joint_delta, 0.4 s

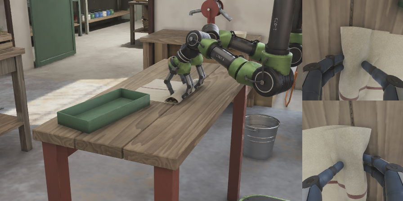R joints -25 -4 114 -17 -72 -155, 471 -73 23, 3 0 -100, -100 0 -3, 38, tips 0 -28 145, 12 27 146, -12 28 147. L joints -25 -5 115 -17 -71 -155, 468 77 23, 3 -1 -100, 100 0 3, 36, tips 0 27 145, 12 -26 147, -12 -26 146. Torso joints 599. Base. Camera -87 1468 511, 41 -85 -33, -90 -44 -1

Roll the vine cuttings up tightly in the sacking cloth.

R509518483519476488515t500491501i500507500m500507500 L509522480518471487517t500509501i500492500m500492501 B500500500
